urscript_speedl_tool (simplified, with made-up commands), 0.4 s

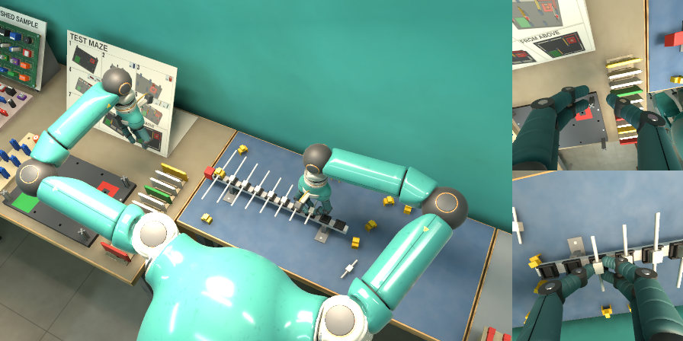R 92 1175 686, -1 100 0, -82 -1 57, 7, tips 0 -12 145, 12 13 146, -12 12 147. L -394 1092 880, -1 100 0, 73 1 -68, 24, tips 0 21 145, 12 -20 146, -12 -20 147. Base. Camera 1262, -4 82 57, 100 5 0

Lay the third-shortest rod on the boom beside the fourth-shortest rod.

right: speedl(in_tool([0.000, 0.000, 0.003, 0.00, 0.00, 0.00]), a=5)
right: rq_move(226)
right: set_thumb([0.000, -0.025, 0.005])
right: set_index([0.000, 0.026, 0.005])
right: set_middle([0.000, 0.024, 0.005])
left: speedl(in_tool([0.000, 0.000, 0.000, 0.00, 0.00, 0.00]), a=5)
left: rq_move(205)
left: set_thumb([0.000, 0.000, 0.000])
left: set_index([0.000, 0.000, 0.000])
left: set_middle([0.000, 0.000, 0.000])
set_base([0.000, 0.000, 0.000])
